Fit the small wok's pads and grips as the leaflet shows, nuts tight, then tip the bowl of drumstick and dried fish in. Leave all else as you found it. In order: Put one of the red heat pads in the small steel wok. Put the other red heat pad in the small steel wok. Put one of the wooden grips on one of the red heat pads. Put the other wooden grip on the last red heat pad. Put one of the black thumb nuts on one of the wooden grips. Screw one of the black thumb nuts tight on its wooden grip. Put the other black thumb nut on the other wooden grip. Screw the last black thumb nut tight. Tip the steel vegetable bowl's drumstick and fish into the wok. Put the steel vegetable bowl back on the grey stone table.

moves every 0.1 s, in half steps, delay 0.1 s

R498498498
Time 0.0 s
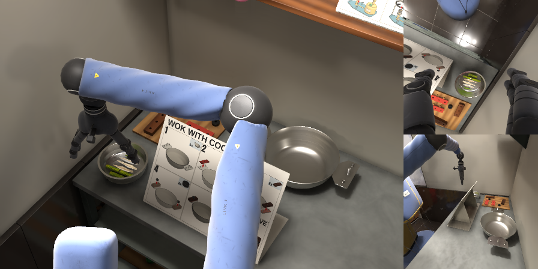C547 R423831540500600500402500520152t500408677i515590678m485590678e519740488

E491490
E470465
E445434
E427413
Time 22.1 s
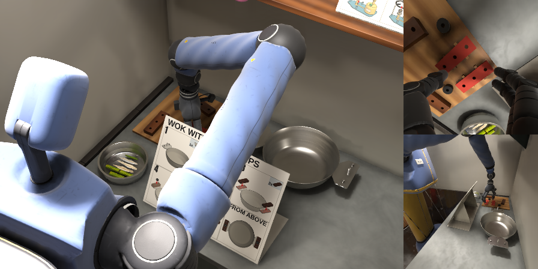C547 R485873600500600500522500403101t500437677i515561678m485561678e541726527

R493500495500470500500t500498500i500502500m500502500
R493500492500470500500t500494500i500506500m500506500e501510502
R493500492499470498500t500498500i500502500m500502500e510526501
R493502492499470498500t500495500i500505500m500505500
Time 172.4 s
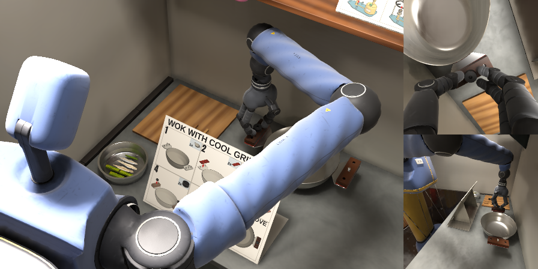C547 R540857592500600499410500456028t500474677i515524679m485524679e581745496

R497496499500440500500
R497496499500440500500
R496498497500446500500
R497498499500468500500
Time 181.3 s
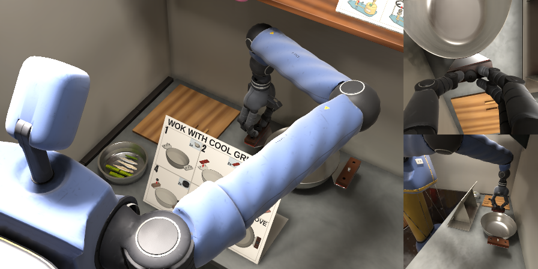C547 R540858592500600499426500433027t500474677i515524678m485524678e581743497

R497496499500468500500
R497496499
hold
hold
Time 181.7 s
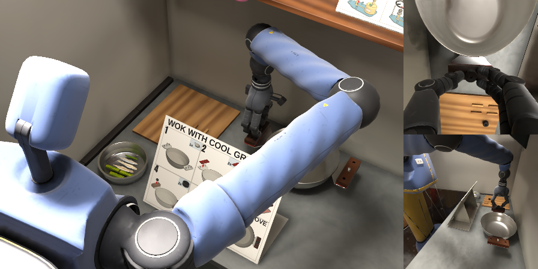C547 R540858592500600499446499416027t500474677i515524678m485524678e580742497

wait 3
Rt500506500i500494500m500494500
hold
Rt500501500i500494500m500494500
Rt500499499i500494499m500494499
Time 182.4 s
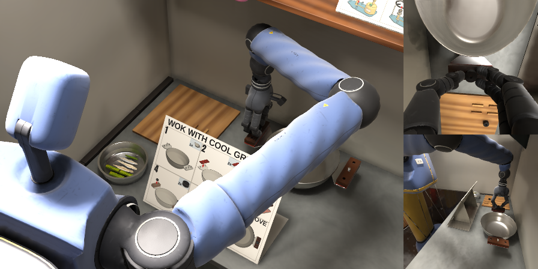C547 R540858593500600499446499416020t500477677i515520679m485520678e580742497

Rt500504499i500498499m500498499
Rt500508498i500497499m500497499
Rt500510497i500496498m500496498
hold
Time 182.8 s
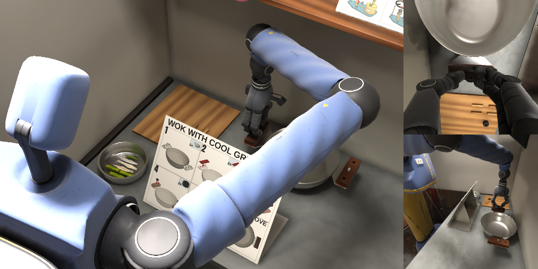C547 R540858592500600499446499416019t500477677i515518678m485518678e580742497

hold
hold
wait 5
R497496499500506500500
R497496499500536500500
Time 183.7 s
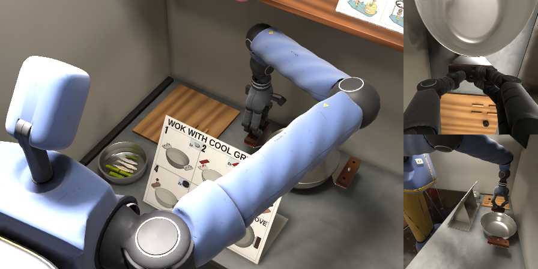C547 R540858593500600499444499417018t500478677i515518678m485518678e580742497

R496496497500566500500
R496496497500576500500
R497496499499578498500
R497496499499578498500
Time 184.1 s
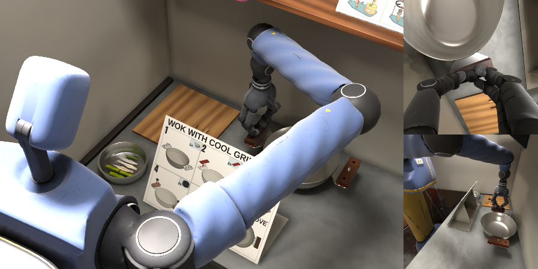C547 R540858592499600499413499451018t500478677i515518678m485518678e581746496

R497496499500578500500
R497496499500578500500
R497498499499576498500
R497496499501576497500
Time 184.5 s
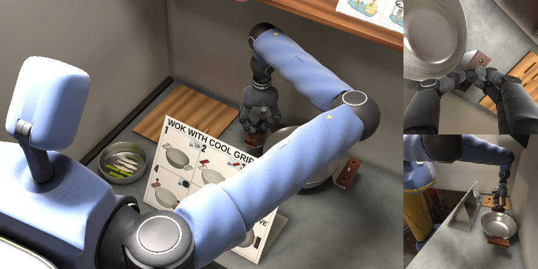C547 R540858592499600499401500516017t500478677i515518678m485518678e582752496

R497496499502578499500
R497498499500578500500
R497496499500578500500
R497496499500578500500
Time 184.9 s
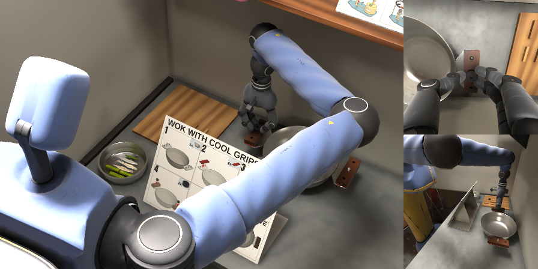C547 R540858592499600500428500569017t500478677i515518678m485518678e583757495

R496498497500578500500
R496496497499578498500
R497496499499578498500
R497498499500578500500
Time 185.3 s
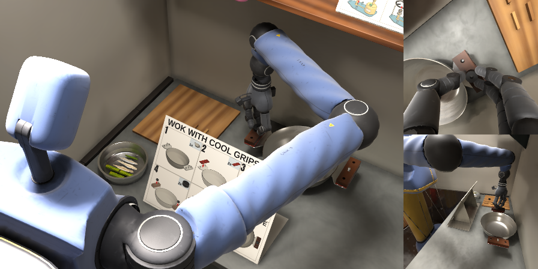C547 R540858592500600499479500598017t500478677i515518678m485518678e582757495

R497496499500578500500
R497496499500576500500
R497496499499576498500
R497496499499570498500
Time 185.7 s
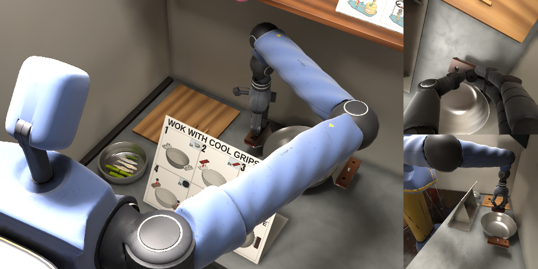C547 R540858592500600500538501593017t500478677i515518678m485518678e582757495

R497496499500542500500
hold
Rt500506498m500496499
Rt500505499i500496499m500497500
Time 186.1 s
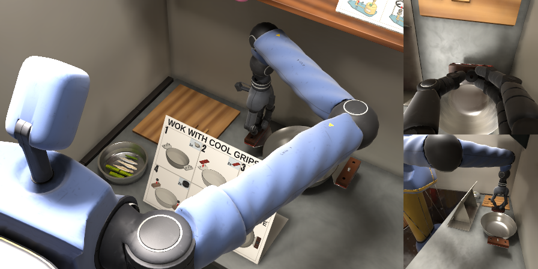C547 R540858592499600500554501584018t500478677i515519678m485518678e582757495

Rt500504499i500497499m500498499
Rt500501500i500499500m500499500
Rt500499500i500501500m500501500
Rt500498500i500502500m500502500
R497498499t500497500i500504500m500504500
hold
Ri500503500m500503500
Rm500502500
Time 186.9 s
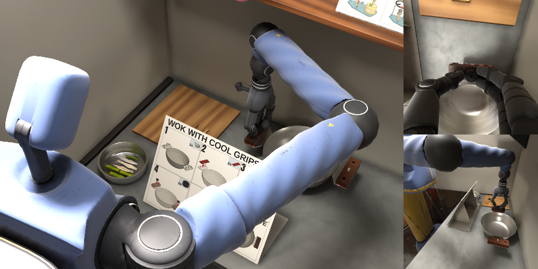C547 R540858592499600500554501584025t500475677i515522678m485522678e582757495

Rt500500499
Ri500501500m500501500
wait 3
R497496499500484500500
R497496499500460500500
